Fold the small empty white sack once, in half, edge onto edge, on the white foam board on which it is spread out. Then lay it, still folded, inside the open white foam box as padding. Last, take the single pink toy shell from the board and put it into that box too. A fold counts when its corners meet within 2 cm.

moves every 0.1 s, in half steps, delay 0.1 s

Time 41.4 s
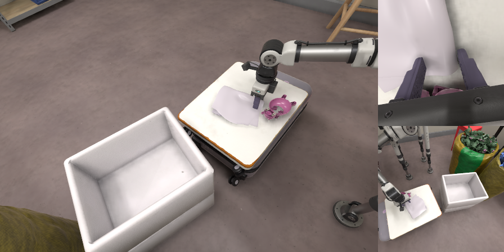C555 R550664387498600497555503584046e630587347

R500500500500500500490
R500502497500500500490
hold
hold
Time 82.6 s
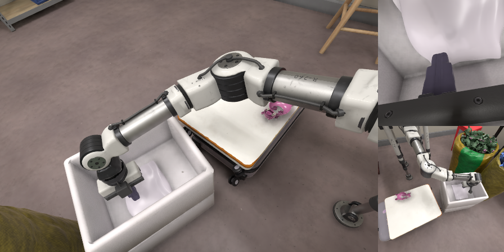C555 R439657293511598481587500550000e514579340

R500388524514486509500e508434523
R502390526514484509528e513432523
R513396532514486509500e523436528
R530408538514490509509e535440535
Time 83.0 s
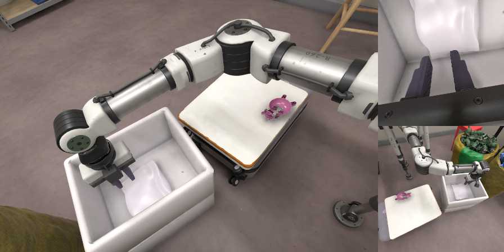C555 R439633298505600492582500557027e517565345

R549434544508508506500e551458543
R565462547504528502508e563478548
R579482550500538500500
R588496552499538499509
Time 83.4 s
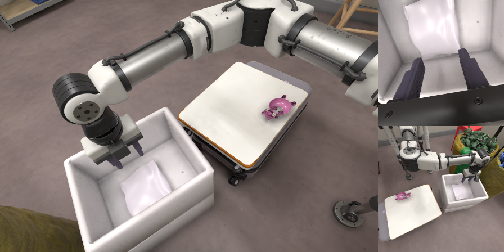C555 R449615308500600500584500554051e527556354

R593502553499538499500
R594502555499540499509
R594500555499540499500
R594502555499538499508
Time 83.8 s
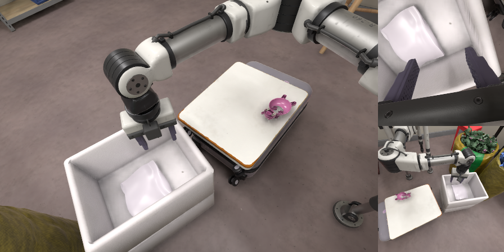C555 R468614319500600500596501528069e547557364

R594502555501538499500
R594504555501540499509
R594508555499540499500
R594512555499538499505
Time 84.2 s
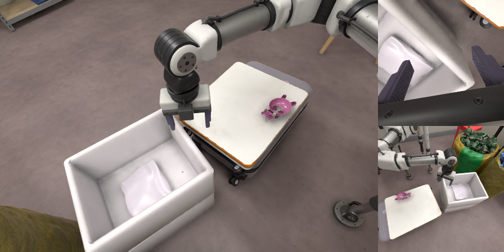C555 R488615331500600500600500499086e570559369

R594516555499536499500
R594520555501536499503
R594526555501534499500e613460481
R594530552500534500504e610454472
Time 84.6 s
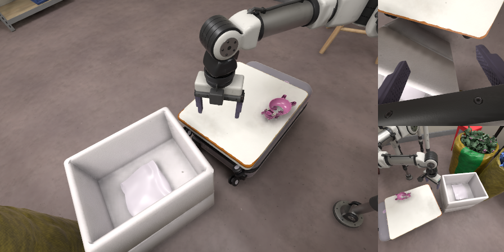C555 R506617341500600499597500475094e596563368

R594534555499534499500
R593538553499532499503
R593538553501532499500
R593538553501534499504e588512448
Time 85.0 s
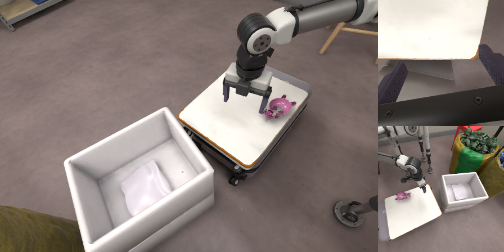C555 R528625354500600499586500449101e619559360

R593538553500534500500e580506445
R593538553500532500503
R591538552500532500500
R586536549500532500500
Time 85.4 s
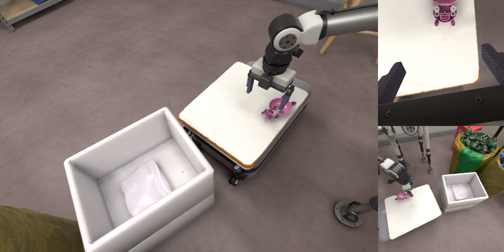C555 R548633365500600500571500429108e636562348

R571530541501526499500
R551522529501518499500e525498474
R525510515e507496490
R508502506
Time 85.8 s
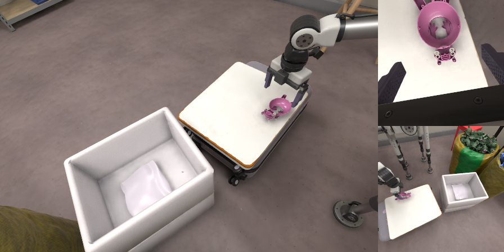C555 R562640373500600500557500418108e646564339

R500500500500500500500
hold
R500502500
R506518503
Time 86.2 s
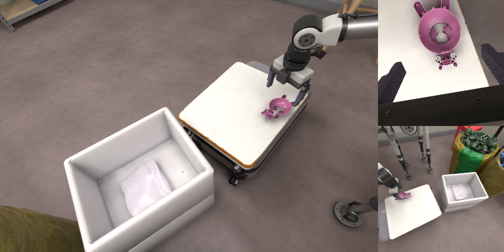C555 R564640375500600500555500416108e646564339

R510536505
R515556508
R517568509
R511566506e496530498
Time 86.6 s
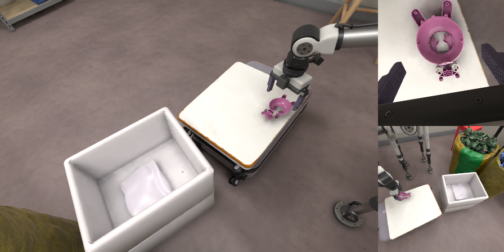C555 R566647376500600500555500417108e646568338

R506554503501502499500e494520503
R501544501
R500538500500500500500
R500522500
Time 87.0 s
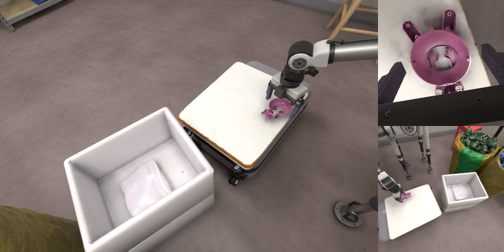C555 R568661377500600500554500416108e645574338

R500508500
hold
R500500500500500500494
hold
hold
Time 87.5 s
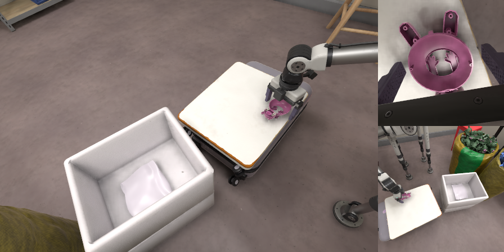C555 R568663377500600500555500416108e645576338

hold
R500500500500500500494
hold
R500500500500500500494
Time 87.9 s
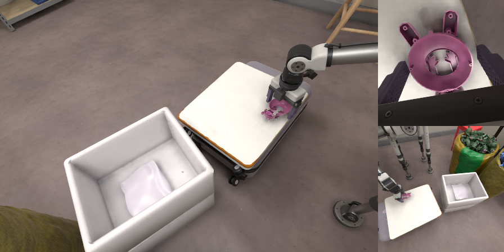C555 R568663377500600500555500416096e645576338

hold
R500500500500500500494
hold
R500500500500500500494
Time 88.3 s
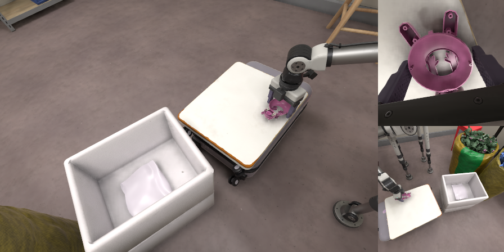C555 R568663377500600500555500416084e645576338

hold
R500500500500500500494
hold
R500500500500500500494
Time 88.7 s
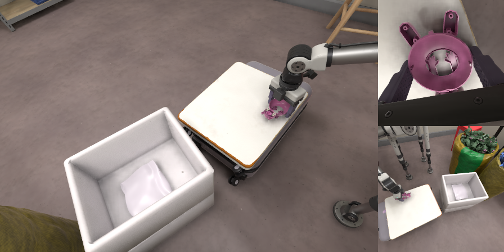C555 R568663377500600500555500416078e645576338

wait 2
R500476500
R499450499
R489424494500498500500e507456505
R476410486500494500500
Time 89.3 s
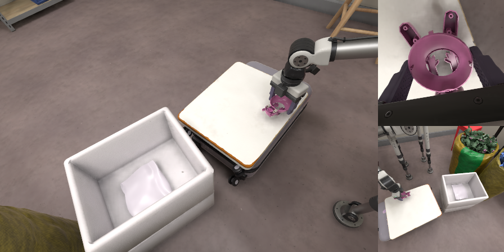C555 R568656376500600500555500416078e646573337

R456410476500488500500
R438420465500484500500
R428428457500482500500e466466540
R427430456500482500500
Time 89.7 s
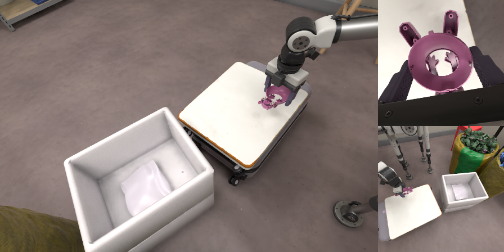C555 R557637370500600501562500422078e643565341

R424432456500482500500
R423436454499482501500
R418444453499482501500e431476552
R416450450499482499500
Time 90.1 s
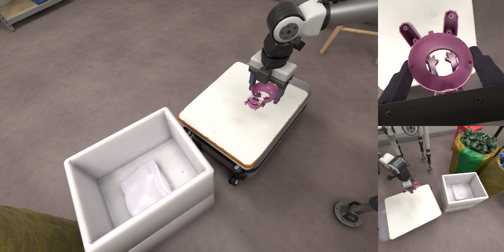C555 R541623361500600501572500431078e633559351

R412460448500484500500
R409468445499488501500e406484546
R406478445499488501500
R405486444500488500500
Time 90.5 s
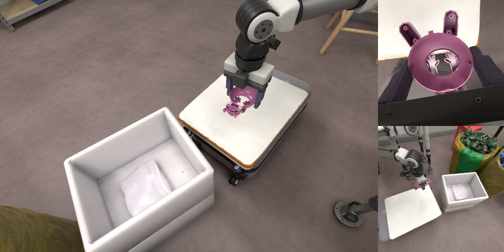C555 R522615349500600500579500439078e614554362

R405492444500488500500
R405500444499490501500
R405502444500490503500e383498512
R405500444501488501500e381492504
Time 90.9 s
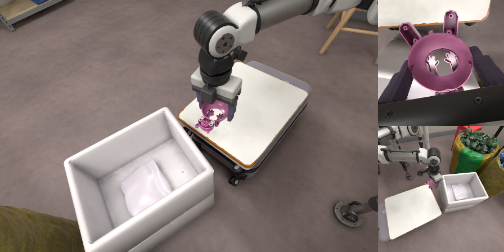C555 R501614337501600500584499446078e589554369

R405500444501488501500e381494495
R405502444499490501500
R405498444499490501500
R405500444500488500500
